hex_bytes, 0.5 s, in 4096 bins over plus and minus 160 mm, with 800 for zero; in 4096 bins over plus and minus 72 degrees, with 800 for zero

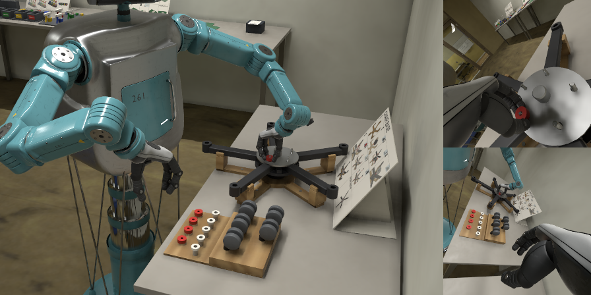R -130 572 908, 0 100 0, 78 0 62, 46, tips 15 16 125, 23 77 125, 6 77 126. L 184 832 1557, 0 100 -1, 75 0 -66, 19, tips 15 -26 124, 24 -61 126, 6 -59 126. Base. Camera 941, 1 46 89, 100 -2 0

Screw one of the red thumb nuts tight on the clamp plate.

80080080080080080085080080080080080080080080080080D80880A8068039E3C0F7F78DB83681577C82380677A82C800800800
